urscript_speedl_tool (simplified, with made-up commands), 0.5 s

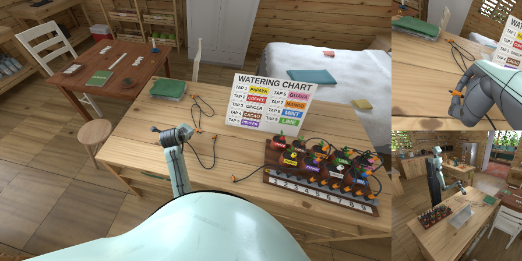R -87 707 484, -19 97 14, 56 -1 83, 3, tips 23 40 128, 24 68 130, 8 54 76, -13 51 67. Base. Camera 1575, 0 79 61, 100 0 0

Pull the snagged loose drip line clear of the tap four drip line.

speedl(in_tool([-0.037, 0.015, 0.060, 0.00, 0.00, 0.00]), a=5)
rq_move(255)
set_thumb([0.000, 0.000, 0.000])
set_index([0.000, 0.000, 0.000])
set_middle([0.000, 0.000, 0.000])
set_ring([0.000, 0.000, 0.000])
set_base([0.000, 0.000, 0.000])
